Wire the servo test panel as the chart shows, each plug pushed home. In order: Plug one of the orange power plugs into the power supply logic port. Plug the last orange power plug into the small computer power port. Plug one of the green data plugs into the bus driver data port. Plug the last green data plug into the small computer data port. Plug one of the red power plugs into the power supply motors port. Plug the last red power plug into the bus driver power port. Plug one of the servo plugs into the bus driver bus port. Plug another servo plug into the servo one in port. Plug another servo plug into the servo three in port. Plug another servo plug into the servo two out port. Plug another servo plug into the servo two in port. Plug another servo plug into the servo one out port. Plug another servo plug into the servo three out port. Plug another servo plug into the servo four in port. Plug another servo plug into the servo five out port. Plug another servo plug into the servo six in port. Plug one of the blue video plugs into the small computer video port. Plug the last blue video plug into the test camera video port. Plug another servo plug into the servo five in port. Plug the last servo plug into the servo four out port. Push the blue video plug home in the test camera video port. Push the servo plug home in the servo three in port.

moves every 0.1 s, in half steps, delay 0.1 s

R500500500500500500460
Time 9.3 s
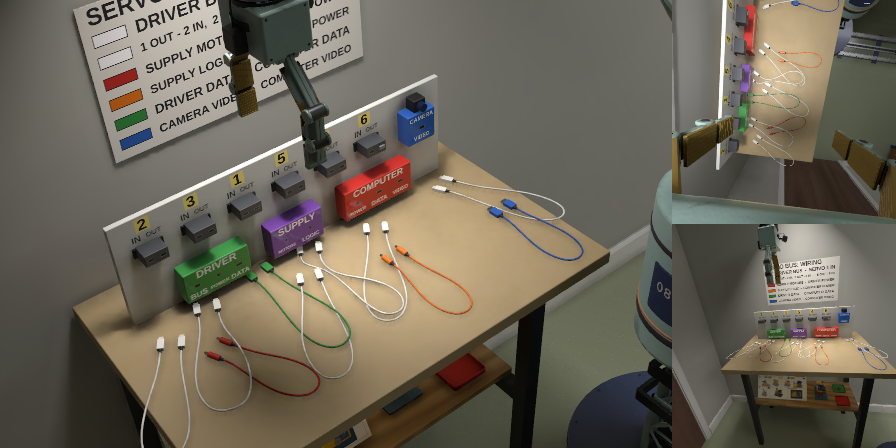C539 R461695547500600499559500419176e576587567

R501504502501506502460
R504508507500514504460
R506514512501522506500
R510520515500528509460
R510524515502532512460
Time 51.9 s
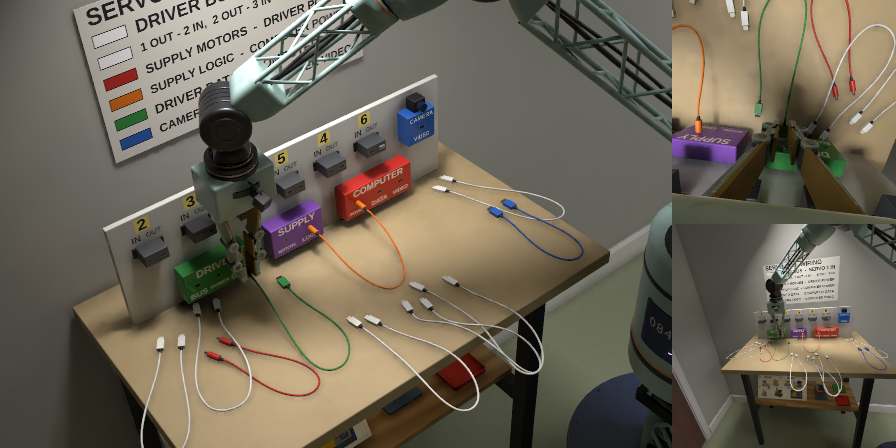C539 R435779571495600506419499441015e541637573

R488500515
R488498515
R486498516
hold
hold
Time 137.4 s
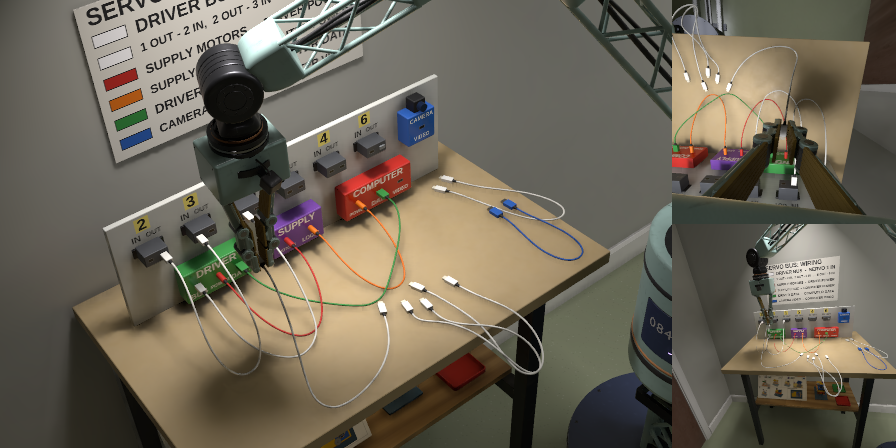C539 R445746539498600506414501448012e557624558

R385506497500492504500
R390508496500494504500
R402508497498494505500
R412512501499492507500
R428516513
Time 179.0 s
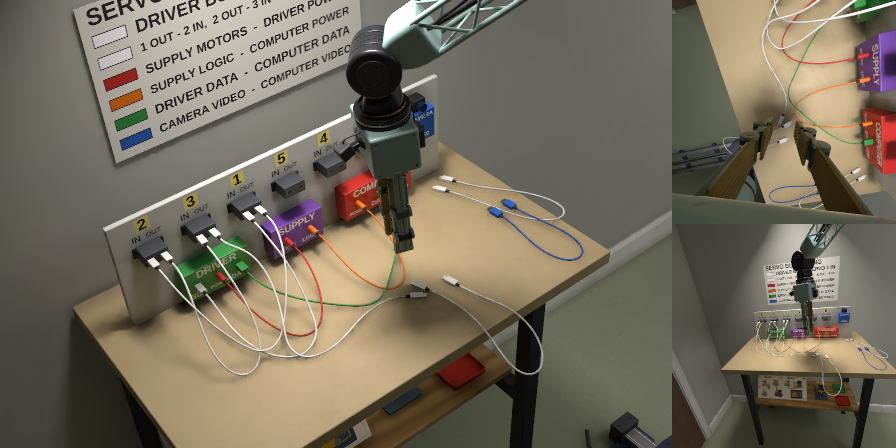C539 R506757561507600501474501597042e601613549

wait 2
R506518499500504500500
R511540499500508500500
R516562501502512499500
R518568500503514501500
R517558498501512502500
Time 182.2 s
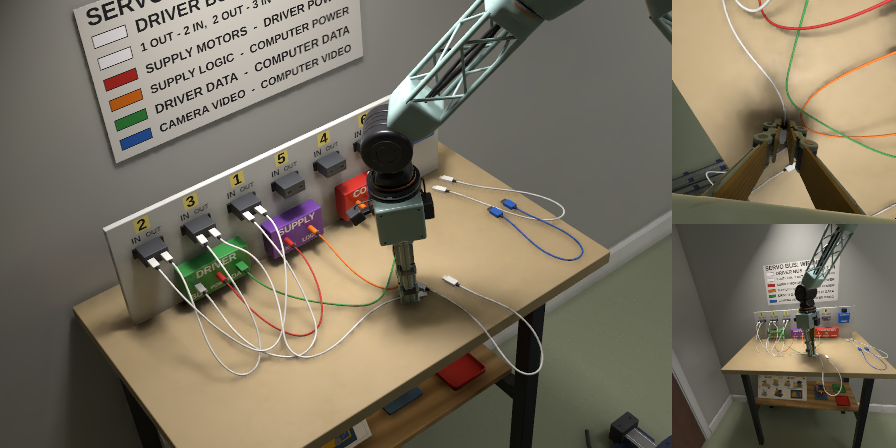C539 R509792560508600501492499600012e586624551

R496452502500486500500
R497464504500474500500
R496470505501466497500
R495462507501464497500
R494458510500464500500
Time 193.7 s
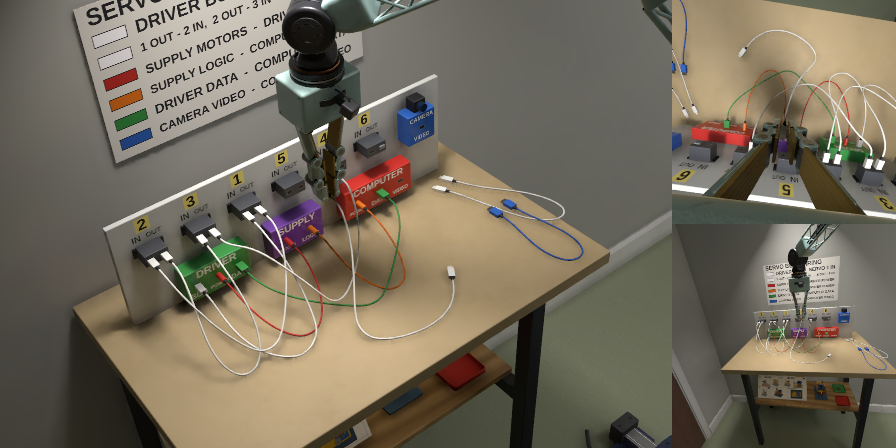C539 R474748586497600505419500441012e586625559

R471524526
R480524522
R490516514
hold
hold
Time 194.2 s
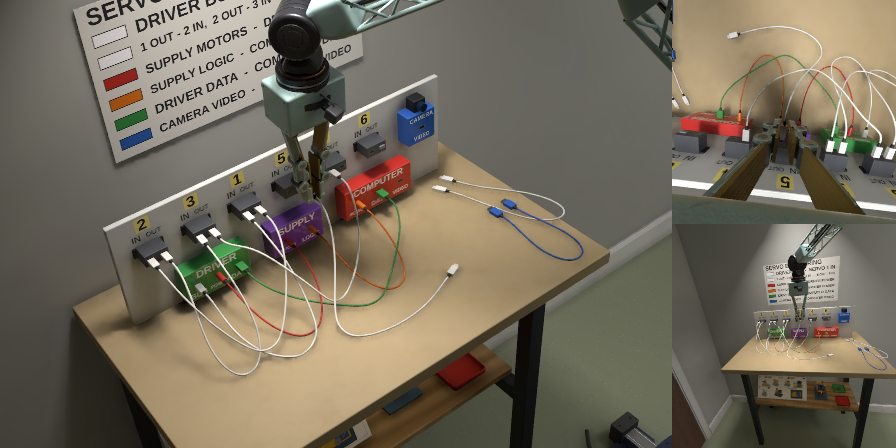C539 R468753592496600506419500442012e580631562

hold
hold
hold
hold
hold
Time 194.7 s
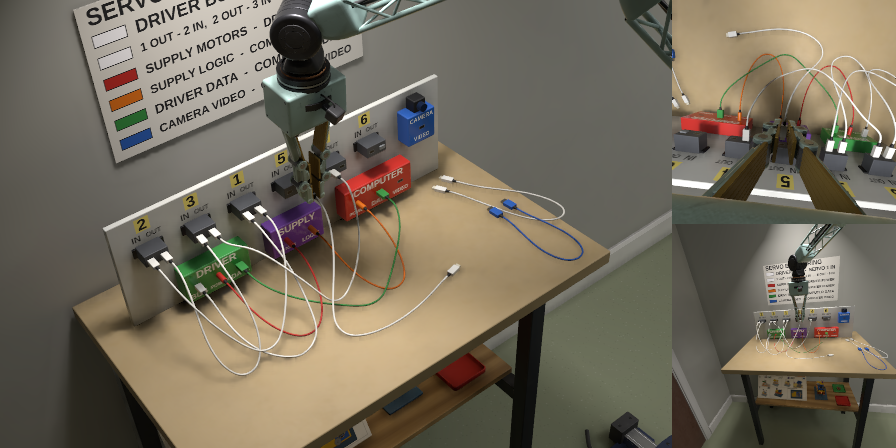C539 R468753592495600506419499442012e580631562

hold
hold
R495502507
R490502512
R489502513
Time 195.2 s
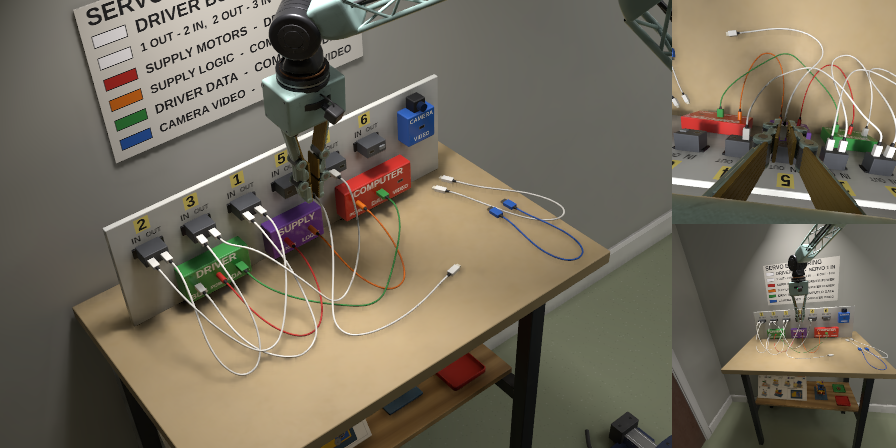C539 R467753593495600506419500442012e580631562

R490500512
R490500512
R491500514
R488502515
R488502515
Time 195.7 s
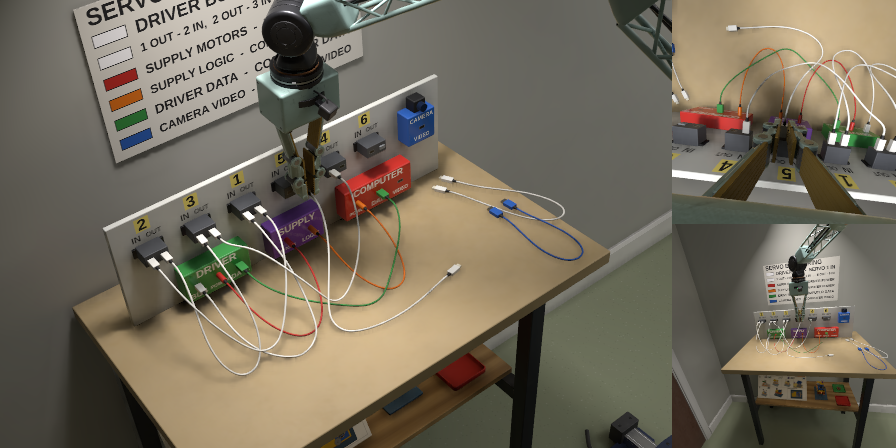C539 R465753595496600505419500442012e577634564

R489502513
hold
hold
R494502505
R498504501502498504515
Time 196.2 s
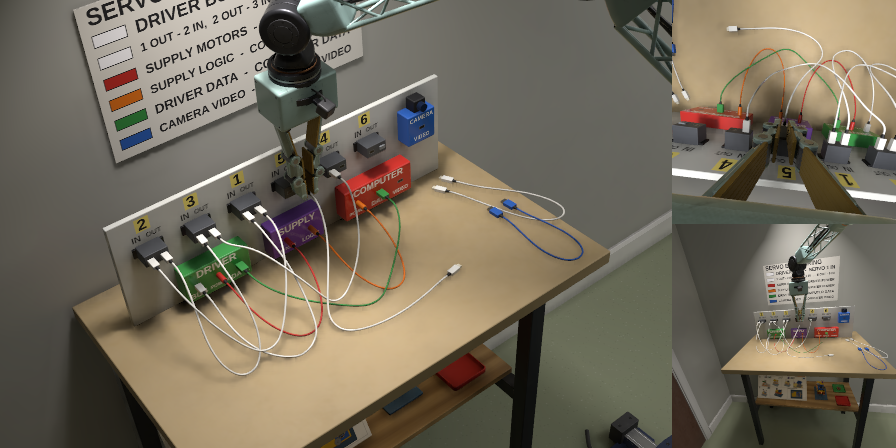C539 R465753596497600505419500442012e576635565

R500504500502498504507
R499504503503500501500
hold
hold
hold
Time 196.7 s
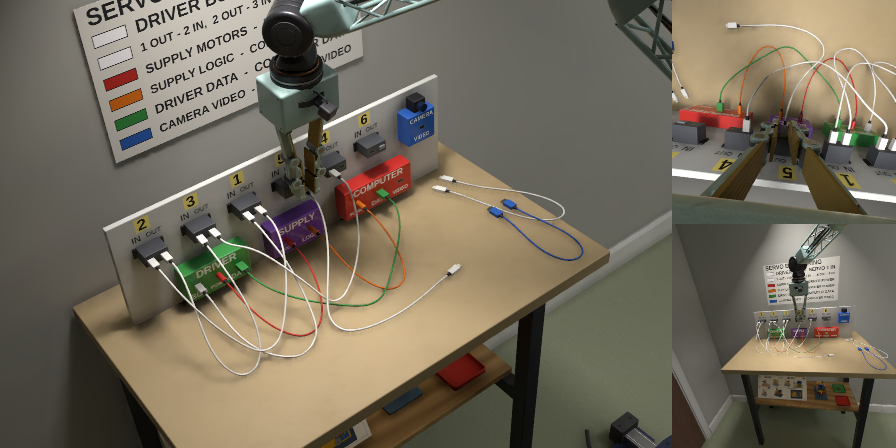C539 R465754596495600506419500441019e577634565

hold
hold
R510478493
R520460487500502500523
R535464484500514500500
R544486484500526500500
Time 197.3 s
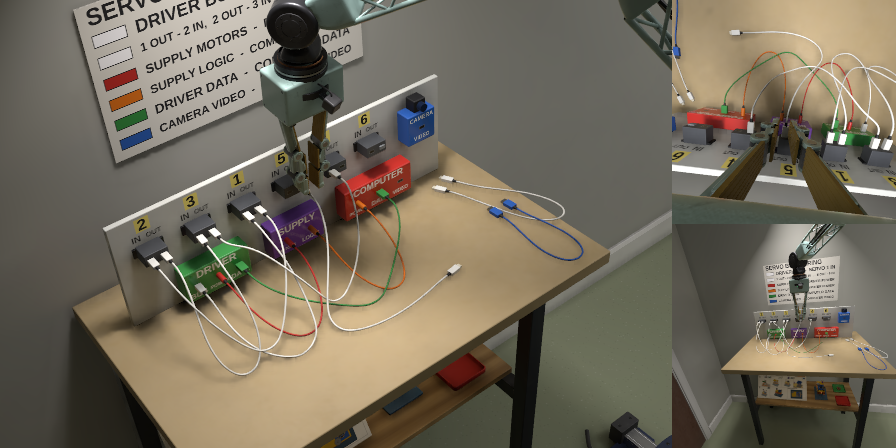C539 R468748594495600506418499443019e580631563

R559498483499534498500
R569494482499536498500
R571496481499536498500
R573498480499536498500
R574498482499538498500
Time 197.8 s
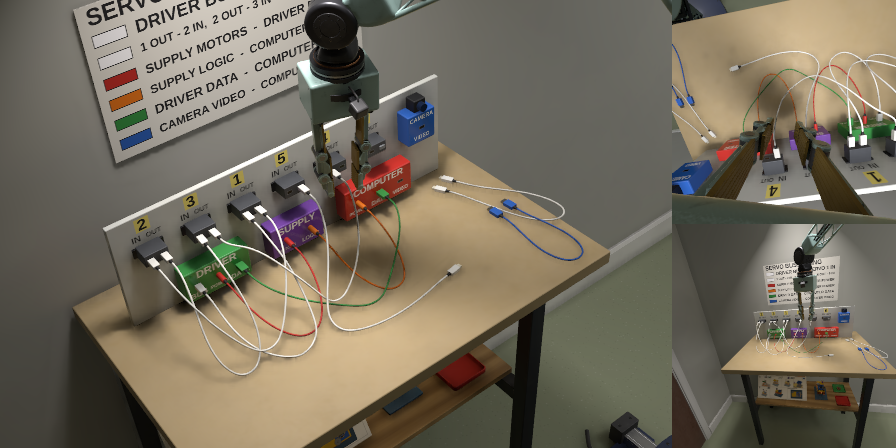C539 R485747589496600507404498472042e592620559

R571496481499538498500
R571494481498536496500
R571494481498536496500
R567496485498536496500
R561496486500536496500
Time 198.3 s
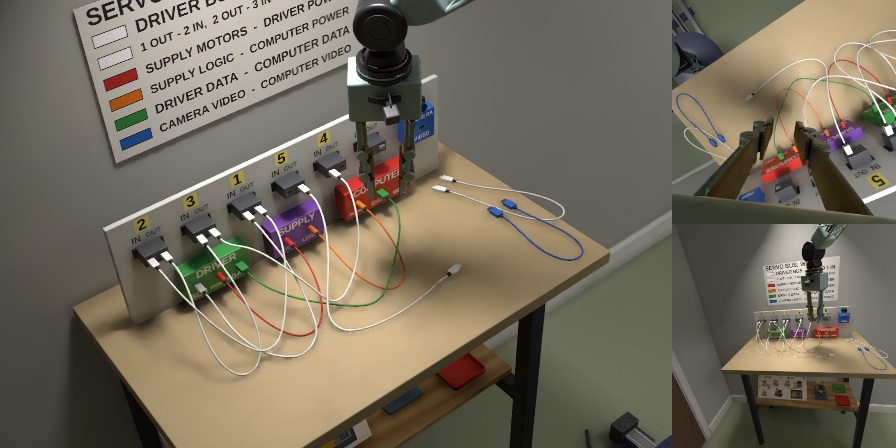C539 R505746583498600508400497507042e607610555

R553502488500536496500
R547508487498536496500
R549520486498538496500
R554532483498536496500
R556558482498534496500
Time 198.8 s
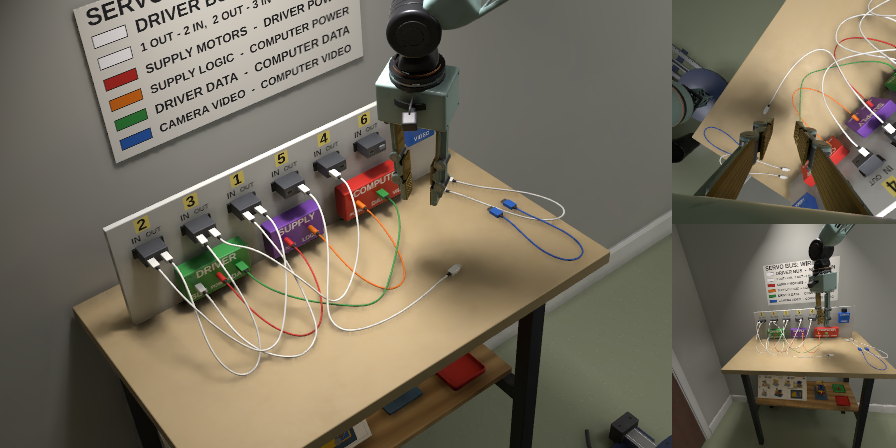C539 R519749579501600508409498541042e616605553

R553578484499534498500
R536592488499534498500
R525588492499530498500
R512568498499522498500
R509542500500516500500
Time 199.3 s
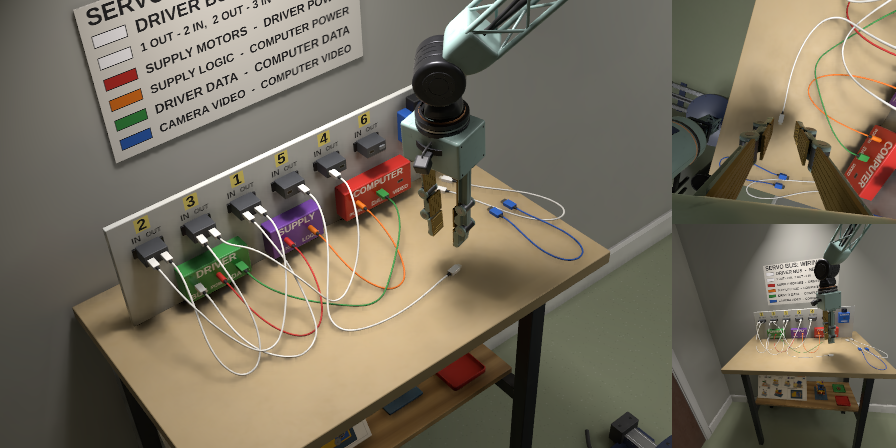C539 R529769576504600506424499565042e612607554

R504520500
R502506499498502501500
hold
R501498502500500500500
R500500500
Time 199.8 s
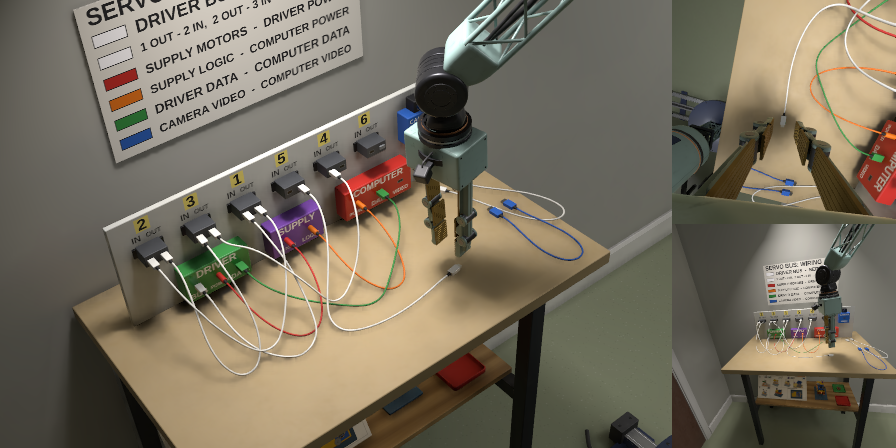C539 R530775576505600505429499571042e609609555

hold
R500502500500500500479
R500516500
R502532499500502500500
R501550497
R500560496500502500500
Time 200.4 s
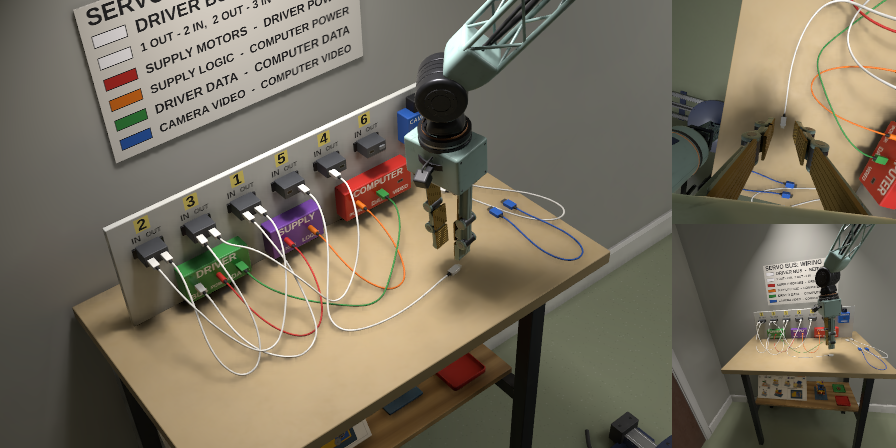C539 R531778576505600506430500571032e607610555

R498558496
R499546498
R501528502
R503516501
R503506501
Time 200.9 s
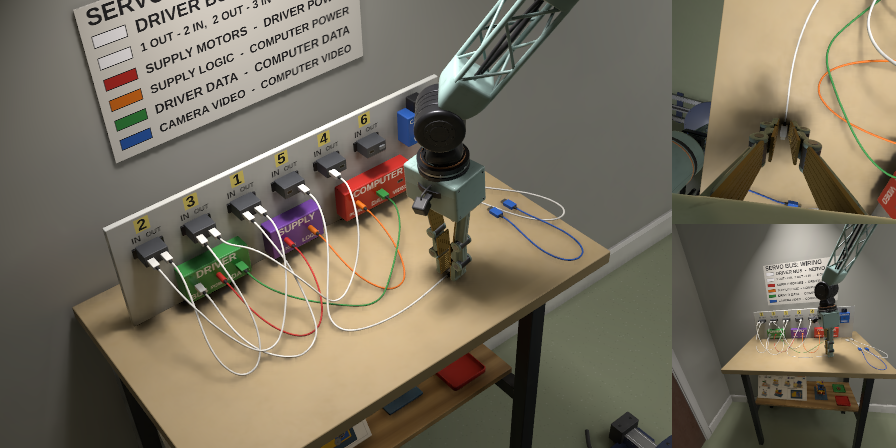C539 R530791575506600506431500572021e598616557

R500502500501500502490
R500502500500500500490
R500502500500500500490
R500502500500500500483
R500502500
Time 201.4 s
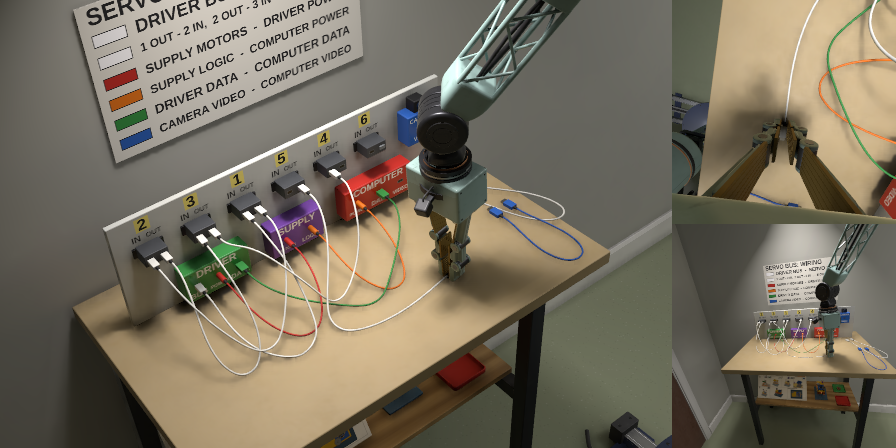C539 R531792575505600506431499572013e598616557

hold
hold
hold
hold
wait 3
R497478499
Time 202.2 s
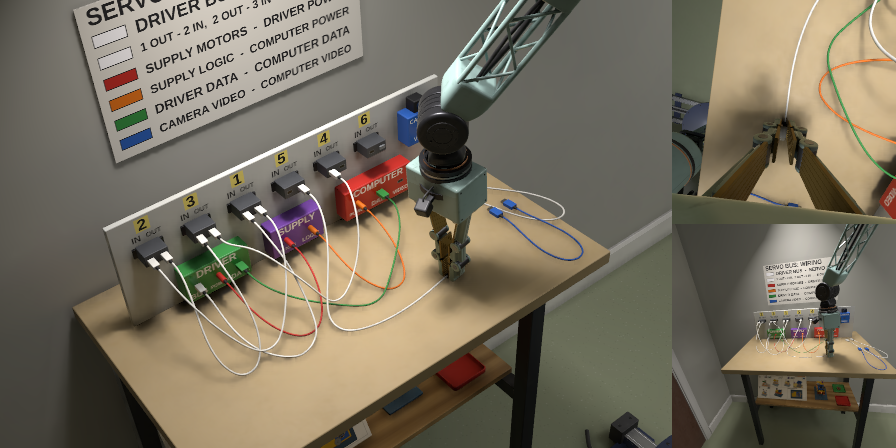C539 R531792575505600506430499572012e598616557

R497454499500498500500
R496444502500488500500
R493454508500478500500
R491452514501470497500
R491444514501466497500
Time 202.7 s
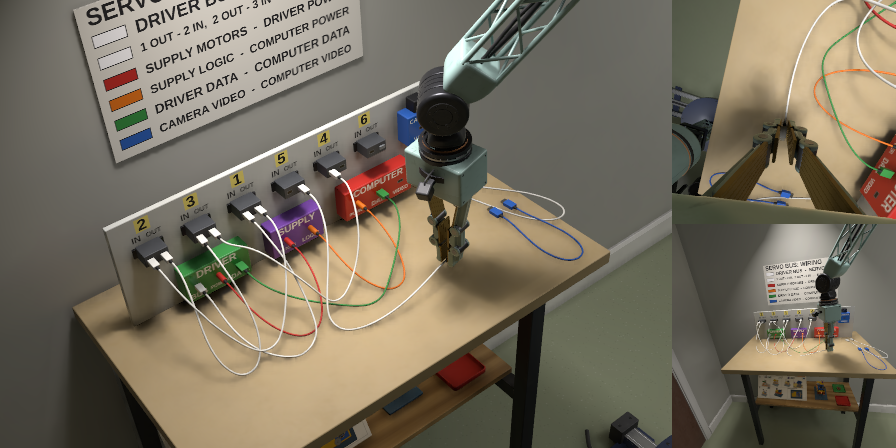C539 R530783575504600506426499567012e605611555

R490440512500464500500
R492446511500464500500
R491444514500464500500
R490444514501464497500
R493448513501464497500
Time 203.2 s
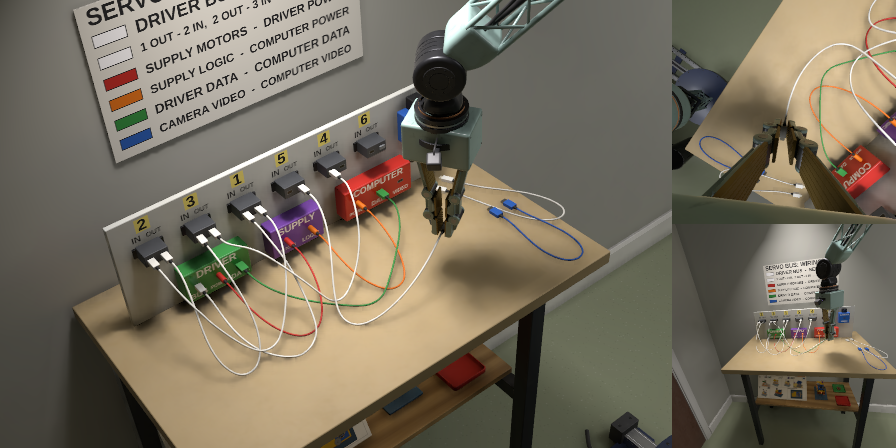C539 R527767579501600507407499536012e614606555

R492452511502464499500
R491458514500466500500
R486462516500466500500
R482466523500464500500
R480468526500464500500
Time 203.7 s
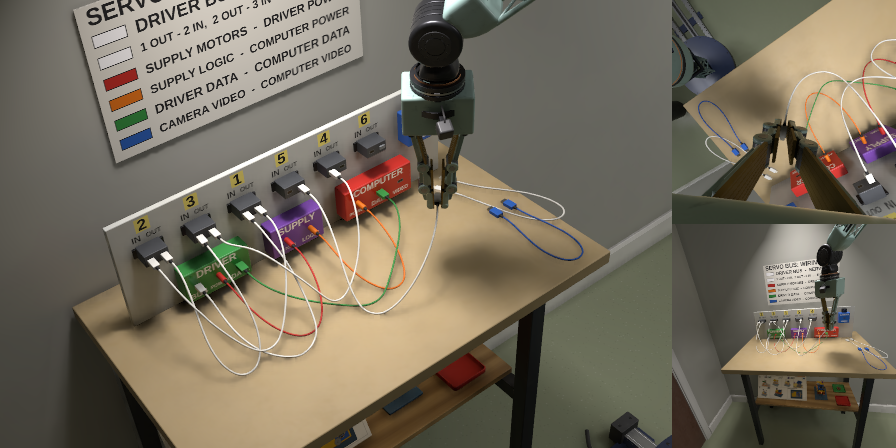C539 R525754584499600507400499503012e619604555

R471472540500464500500
R463478551502466499500
R459488560502466499500
R458496562501464502500
R456504563501464502500
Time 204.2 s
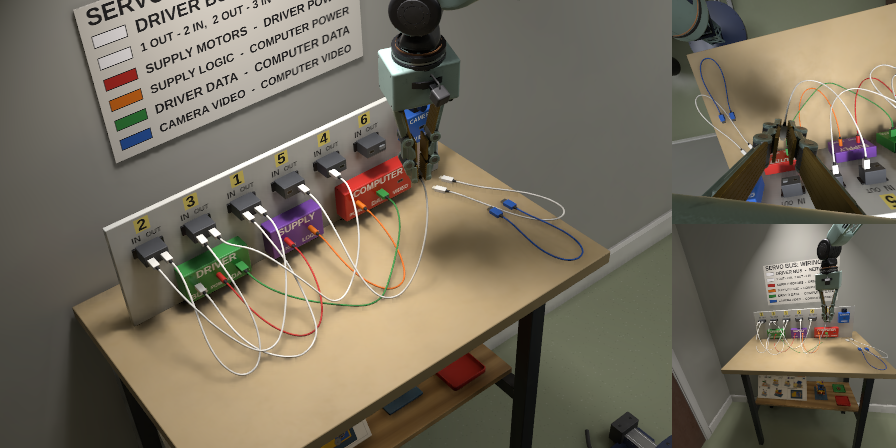C539 R516747595498600506405500469012e616606560

R454506560502466504500
R463508546504472503500
R477506534504478503500
R476512533504488503500
R473520534
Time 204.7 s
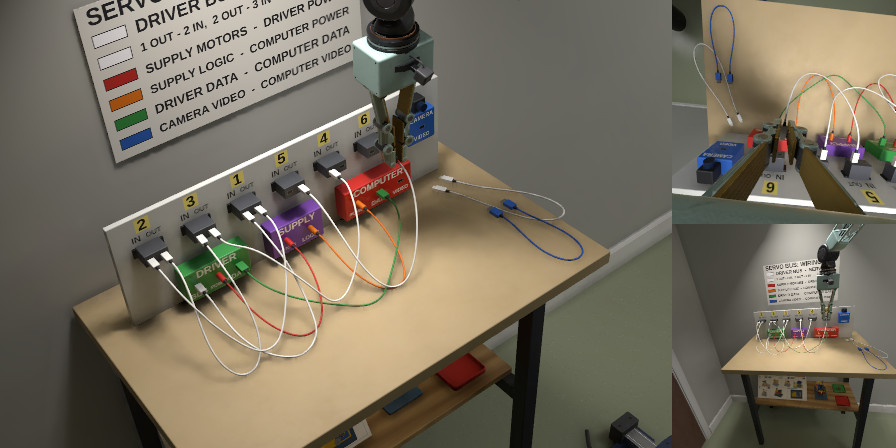C539 R506748610496600505418500443012e608612568

R475526531
R482524523501500502500
R490514512
hold
R502498499
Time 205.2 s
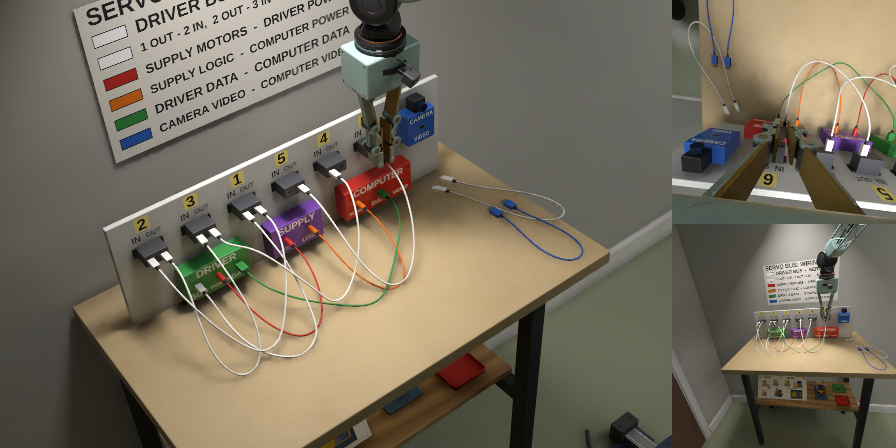C539 R501753616496600505419500442012e602616572

hold
R501500502
R499500507
R499502512
R497502511
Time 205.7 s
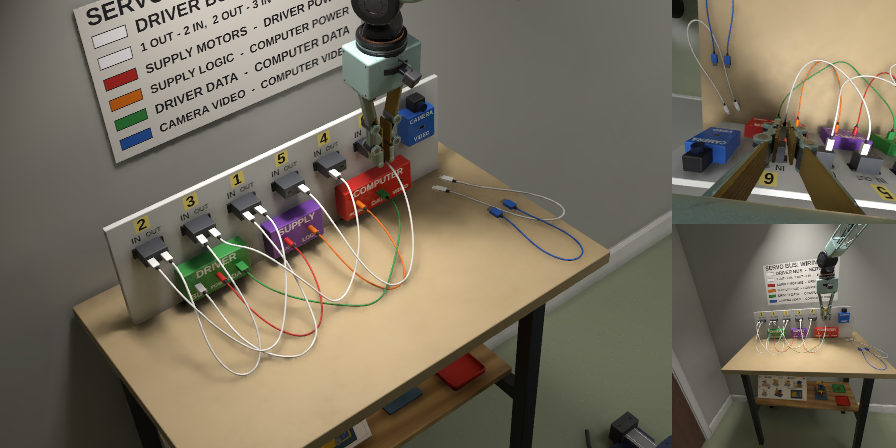C539 R501753617495600506419500442012e602616572

R494500510
R492500511
R491502514
R491502514
R492502515
